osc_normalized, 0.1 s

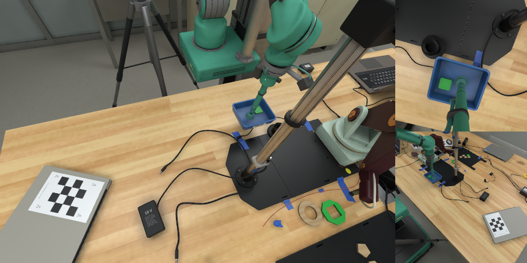R 97 503 75, 1 -1 -100, 90 43 0, 0. Camera 422 807 594, -21 -49 -85, -95 32 5

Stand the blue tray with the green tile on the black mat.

[-0.066, 0.126, -0.006, 0.000, 0.000, 0.000, 1.00]
